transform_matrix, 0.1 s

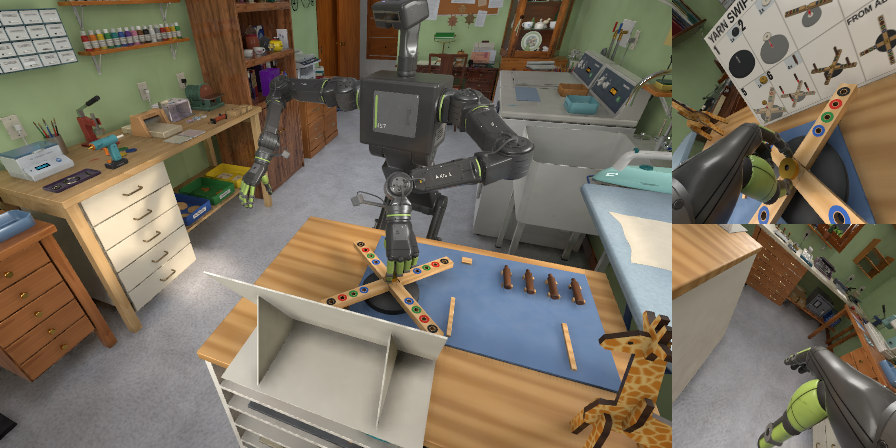R 395 -416 862, 0 0 -100, 100 0 0, 96, tips 15 -12 123, 21 106 124, 4 106 125, -13 107 122, -28 104 102. L 585 228 915, 0 0 -100, -85 -53 0, 12, tips 6 -28 124, 25 -66 126, 7 -44 70, -10 -40 62, -22 -41 56. Base. Camera 1193 465 1503, -69 -46 -56, -54 84 -3
right matrix: 0.001 1.000 -0.001 0.395 1.000 -0.001 0.002 -0.416 0.002 -0.001 -1.000 0.862; gripper: 0.096; thumb: 0.015 -0.012 0.123; index: 0.021 0.106 0.124; middle: 0.004 0.106 0.125; ring: -0.013 0.107 0.122; little: -0.028 0.104 0.102
left matrix: 0.528 -0.849 -0.001 0.585 -0.849 -0.528 -0.001 0.228 0.001 0.001 -1.000 0.915; gripper: 0.012; thumb: 0.006 -0.028 0.124; index: 0.025 -0.066 0.126; middle: 0.007 -0.044 0.070; ring: -0.010 -0.040 0.062; little: -0.022 -0.041 0.056
base: 0.000 0.000 0.000

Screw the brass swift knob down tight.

right matrix: 0.001 1.000 -0.001 0.396 1.000 -0.001 0.001 -0.415 0.001 -0.001 -1.000 0.862
left matrix: 0.527 -0.850 -0.001 0.585 -0.850 -0.527 -0.001 0.228 0.001 0.001 -1.000 0.915; gripper: 0.000; thumb: 0.005 -0.043 0.122; index: 0.026 -0.052 0.123
